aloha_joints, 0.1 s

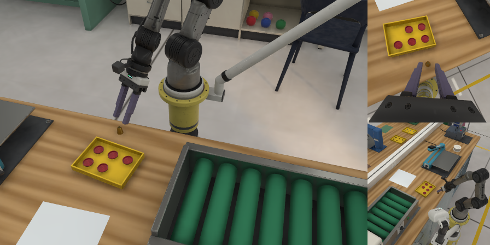R joints 28 -35 46 137 -29 0 -151, 234 -123 46, 47 -25 -85, -46 -89 0, 33. Camera 857 253 698, -69 -20 -69, -28 96 -1
[0.482, -0.606, 0.804, 2.383, -0.508, 0.003, -2.634, 0.41]

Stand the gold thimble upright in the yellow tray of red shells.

[0.480, -0.690, 1.022, 2.246, -0.514, 0.006, -2.625, 0.37]
